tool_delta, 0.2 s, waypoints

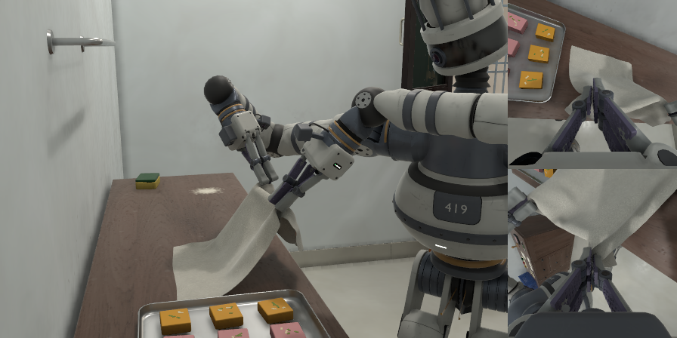R 22 278 1122, 45 79 -42, -41 60 69, 2. L 50 276 929, -65 75 10, -26 -34 90, 2. Camera 1238, 0 23 97, 100 1 0

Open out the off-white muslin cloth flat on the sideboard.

R470470477517502494502 L503512453500499500503
